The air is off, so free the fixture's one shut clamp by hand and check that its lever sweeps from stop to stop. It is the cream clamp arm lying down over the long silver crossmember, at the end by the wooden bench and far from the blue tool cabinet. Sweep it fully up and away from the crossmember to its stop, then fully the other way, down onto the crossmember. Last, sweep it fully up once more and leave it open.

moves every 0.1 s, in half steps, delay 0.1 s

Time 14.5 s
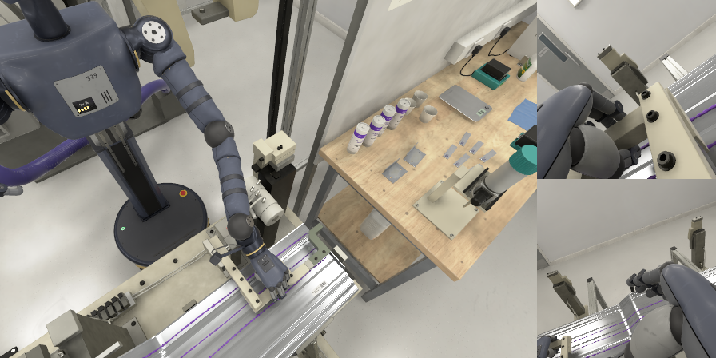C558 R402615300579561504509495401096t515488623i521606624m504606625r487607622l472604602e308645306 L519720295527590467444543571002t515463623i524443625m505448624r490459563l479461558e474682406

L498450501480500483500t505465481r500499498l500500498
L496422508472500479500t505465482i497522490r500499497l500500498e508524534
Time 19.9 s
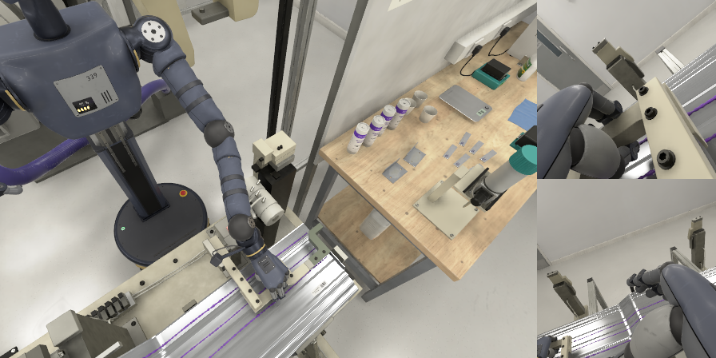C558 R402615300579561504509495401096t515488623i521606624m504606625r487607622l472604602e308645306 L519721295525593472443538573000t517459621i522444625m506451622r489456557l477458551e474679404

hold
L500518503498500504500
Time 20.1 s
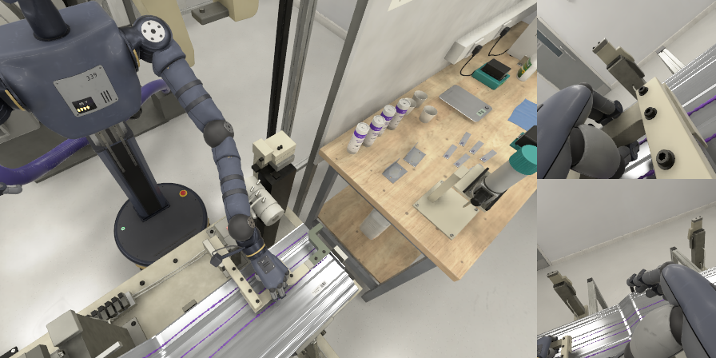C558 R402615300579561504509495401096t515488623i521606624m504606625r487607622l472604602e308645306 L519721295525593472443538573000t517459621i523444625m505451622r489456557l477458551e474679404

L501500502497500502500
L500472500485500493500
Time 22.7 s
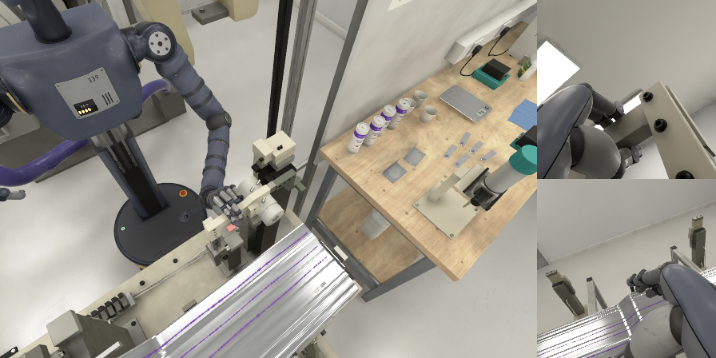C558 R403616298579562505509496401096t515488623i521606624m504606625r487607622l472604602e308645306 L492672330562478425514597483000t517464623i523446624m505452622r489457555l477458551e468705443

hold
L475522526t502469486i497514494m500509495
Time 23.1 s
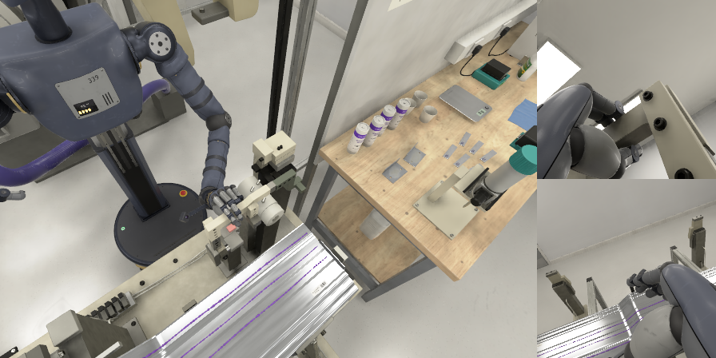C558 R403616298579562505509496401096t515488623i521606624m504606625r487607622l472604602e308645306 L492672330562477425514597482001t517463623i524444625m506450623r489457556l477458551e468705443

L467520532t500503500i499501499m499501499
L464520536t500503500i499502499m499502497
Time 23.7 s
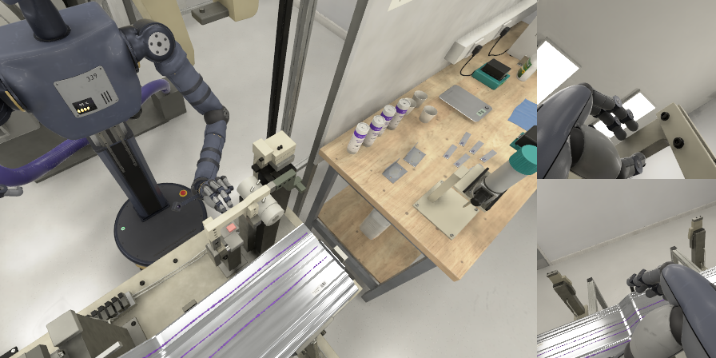C558 R402615300579561504509495401096t515488623i521606624m504606625r487607622l472604602e308645306 L483674339561480423513598485027t516477624i524433625m504435625r490458558l478459552e466707450

L462500550t499519500m502478500r501503504l501501504
L472498536t500508500m501489501r501502504l501500504
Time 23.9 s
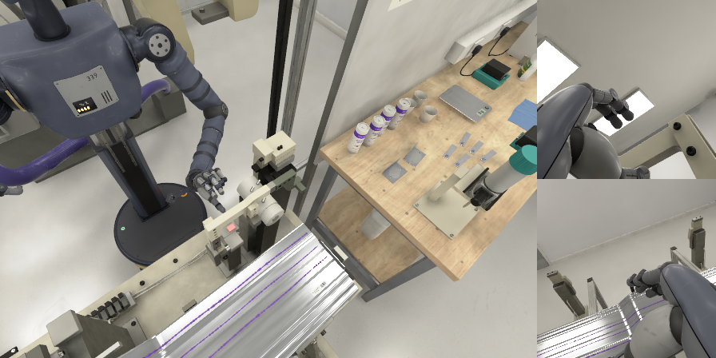C558 R402615300579561504509495401096t515488623i521606624m504606625r487607622l472604602e308645306 L479675345561482423511598486064t515494624i524415625m505415624r490458560l478461555e464707457

L482496523501498502500i500498500r500502503
L491498512i500500501m500500501r500500502
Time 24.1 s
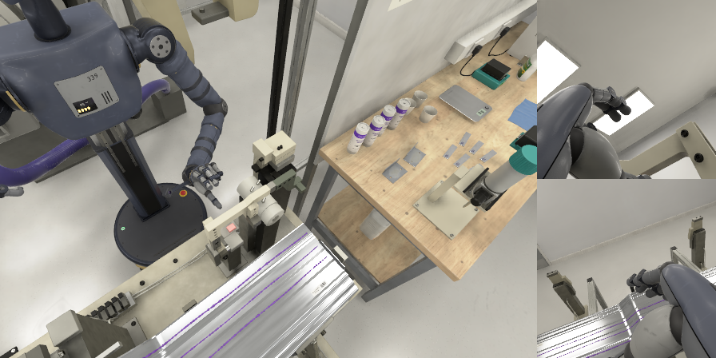C558 R403615300579561504509495401096t515488623i521606624m504606625r487607622l472604602e308645306 L476674348561482423511598486073t515498624i523409625m506409624r490460563l479461558e463708461

L497500502500500500500r500500502l500500501
hold
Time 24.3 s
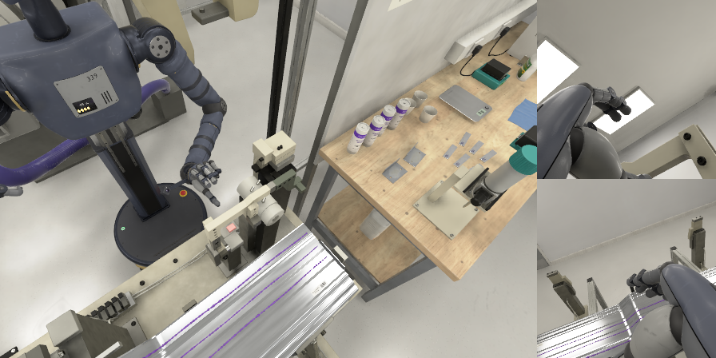C558 R402615300579561504509495401096t515488623i521606624m504606625r487607622l472604602e308645306 L475674349562483423511599487073t515498624i524409625m506409625r490460564l479461559e463708462

Lr500499501
hold
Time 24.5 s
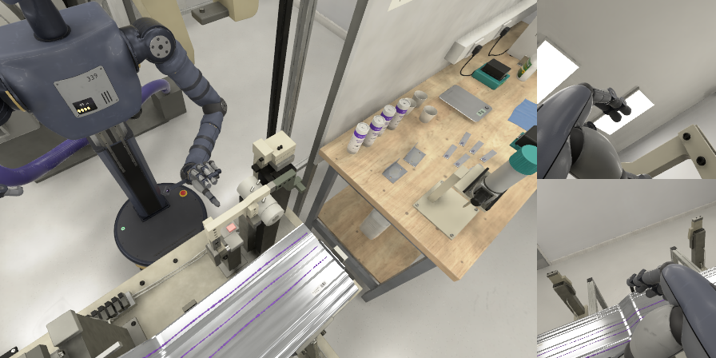C558 R402615300579561504509495401096t515488623i521606624m504606625r487607622l472604602e308645306 L475674349562483423511599487073t515497624i524409626m506409625r490460565l479461559e463708462

hold
hold
hold
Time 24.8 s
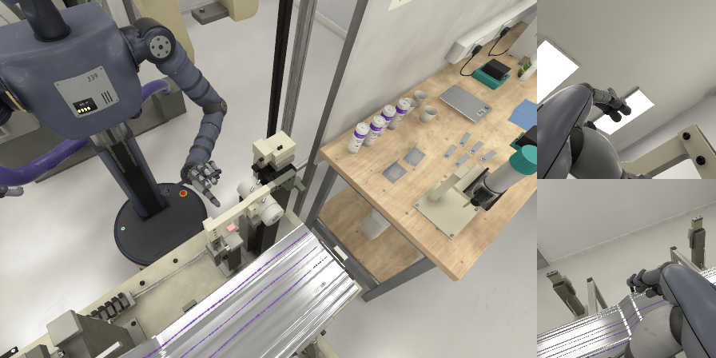C558 R402615300579561504509495401096t515488623i521606624m504606625r487607622l472604602e308645306 L475674349562483423511599487073t515497624i524409626m506409625r490460566l479461559e463708462

hold
hold
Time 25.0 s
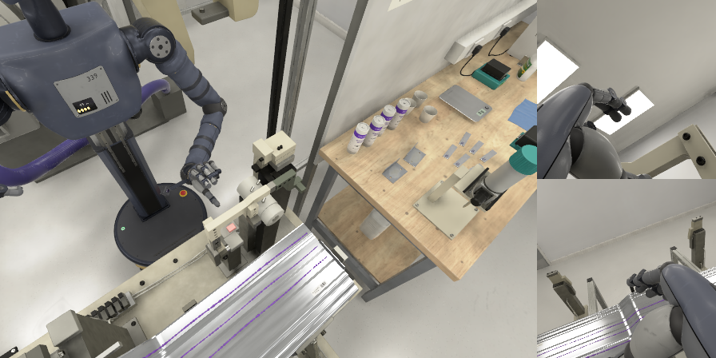C558 R402615300579561504509495401096t515488623i521606624m504606625r487607622l472604602e308645306 L475674349562483423511599487073t515497624i524409626m506409625r490460566l479461559e463708462

hold
hold
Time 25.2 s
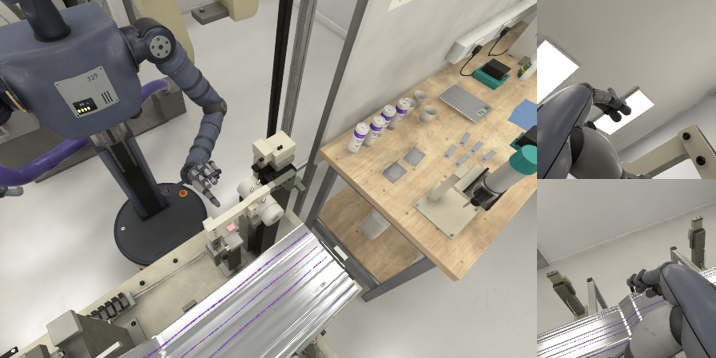C558 R402615300579561504509495401096t515488623i521606624m504606625r487607622l472604602e308645306 L475674349562483423511599487073t515497624i524409626m506409625r490460566l479461559e463708462

hold
hold
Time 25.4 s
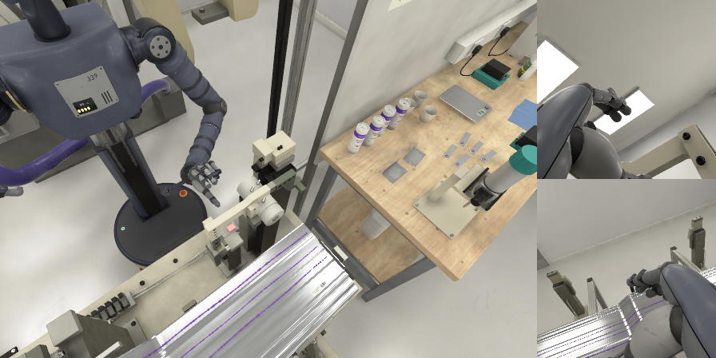C558 R402615300579561504509495401096t515488623i521606624m504606625r487607622l472604602e308645306 L475674349562483423511599487073t515497624i524409626m506409625r490460566l479461559e463708462

hold
hold
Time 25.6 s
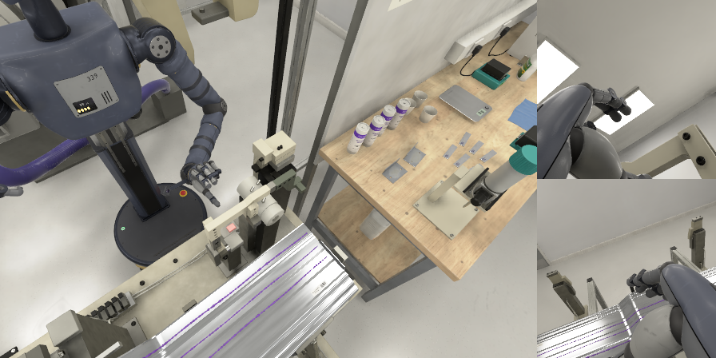C558 R402615300579561504509495401096t515488623i521606624m504606625r487607622l472604602e308645306 L475674349562483423511599487073t515497624i524409626m506409625r490460566l479461559e463708462

done
